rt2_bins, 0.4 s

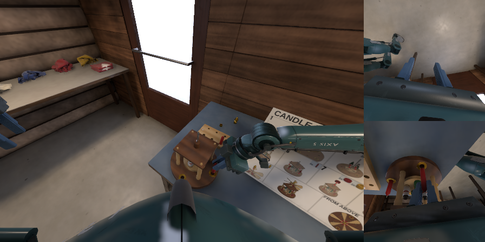R 336 -134 102, 6 45 -89, -99 12 0, 13. L 327 469 285, 0 -1 -100, 89 45 0, 51. Base. Head 0 43. Camera 112 0 548, 73 0 -69, 0 -100 0

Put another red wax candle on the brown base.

0 129 128 123 128 128 128 235 128 128 128 128 128 128 138 128 128 128 128 128
